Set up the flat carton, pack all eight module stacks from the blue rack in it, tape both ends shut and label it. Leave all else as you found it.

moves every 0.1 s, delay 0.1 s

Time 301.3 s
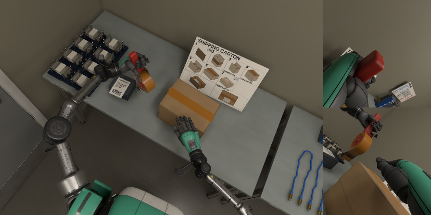C565 R544778347488569571466430563000t546597588i522612622m504613624r487611621l467605602e615760234 L502728407590479461461503408053t484529606i520460565m504463565r491468562l474416590e416729327

hold
hold
L501498497
L501497496
L500497497
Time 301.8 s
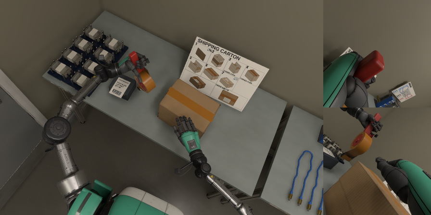C565 R544778347488569571466430563000t546597588i522612622m504613624r487611621l467605602e615760234 L502728407590479462461503408053t484529606i520460565m504463565r491468562l474416590e416729326

hold
hold
R502499495504495498500t503502497i501506497m500511497r499510495l499505497 L498501494506503505500e499501500
R504499489507490495500t508506489i505530478m501536483r496528482l493518483 L496503487511507509500
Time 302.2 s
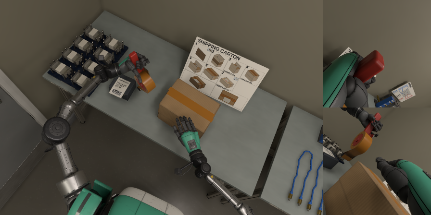C565 R544778347488569571466430562000t546597588i522612622m504613624r487612620l467605602e615760234 L502727406590480461461503408053t484529606i520460565m504463565r491468562l474416590e415728326

R507500486508488494500t508506489m501537479r496526483l493519482 L494505483513509511500
R507499487508487494500t505504491i503520483r497516489l494512487 L494505482513509512500
R507501487508487494500i501506493m500509491r499508492l498504495 L493507483513509512500e497501499
R506502487509488494500i500503496r499506494l499502498 L493507484512509512500
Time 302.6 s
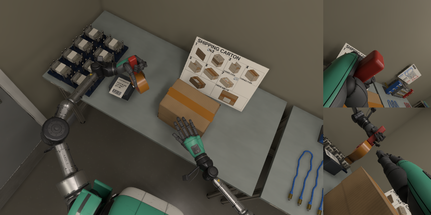C565 R546777342481562576450427547027t555603576i526641601m505651604r483639603l461621587e617761227 L499731399586502449449512415053t484529606i520460565m504463565r491468562l474416590e415727326

R506503487509488494500 L492509485512509512500
R507504488509488494500t501501499 L492508485512509512500t496496501i501497498
R508503487509488494500r500501499l500500499 L493510484512510512500t493495501i501497499
R509504487509488494500l500500499 L494511483512510512500t492495500e500499501
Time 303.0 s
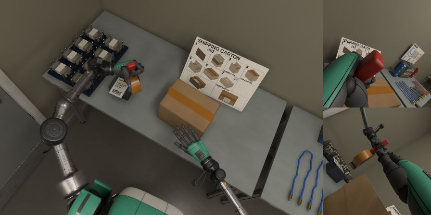C565 R548778337472554580437427527029t556604575i526643597m504653602r482644598l460622586e616766220 L496736392577524441437516424051t482527606i520459565m504463565r492468562l474416590e414727325

R509504487510489494500t501500500 L494512484511510513500t493496499
R508504487510489495500t499500500l500500499 L493514484511510513500t496500498i500498497
R509503487511489495500t499500500 L492513485512510513500t499502498i500499495
R509503487511489495500t498501500l500500499e496509494 L492514485512510513500e498498499
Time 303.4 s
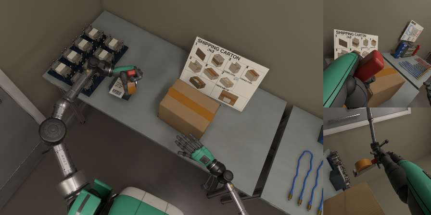C565 R552780332463545582428431506030t557604574i526643597m504653602r482645597l461619590e615771214 L492743386562545436424515437042t477517610i521459566m504463565r492468562l474416590e413726324

R509504488511489495500l499504495 L492513486511511513500
R510504490511489495500t498501500l499504495 L493514487511511513500t508507500i500498498
R511504491511490496500t501500500 L493514487511512513500t510507501
R511505491511490496500 L493515487510512513500t509506501
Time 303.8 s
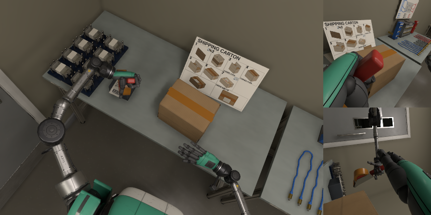C565 R555781328455535582424436486029t555604574i526643597m504653602r482645597l461620589e614774213 L489749381546561436415510449046t477522607i521459565m504463565r492468562l474416590e413725324

R511505490511490496500 L494516487510512513500t507505499i500498497e501499500
R511505490512490496500t497501500 L495515487511511512500t506504499i500499496
R511504491512490496500 L494516488511511512500t505503499
R511504491512490496500 L494517487511512513500
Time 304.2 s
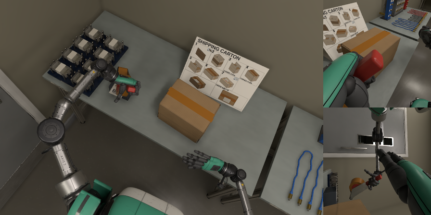C565 R560783323444523579425446462029t555604574i526643597m504653602r482645597l461620589e613775214 L485758375521577440406500466054t490530608i520459565m504463565r492468562l474416590e413724324

R511503492512490496500t502499500 L495518488510512513500e500500499
R512504492512491496500t502499500 L496517489510512512500
R512504492512491496500 L496517490510513512500
R512502492512490496500 L496515489511513512500
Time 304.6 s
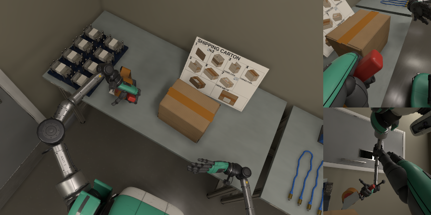C565 R564784320435514575428457446029t555604574i526643597m504653602r482645597l461620589e612778217 L482766371501585447403488480054t492530608i520459565m504463565r492468562l474416590e413724324

R512504493512490496500 L495518488510513512500
R513503494512490496500 L495518489510512512500
R512503494512490496500 L496518491510512512500e499502500
R512503494511490497500 L496519491510513511500
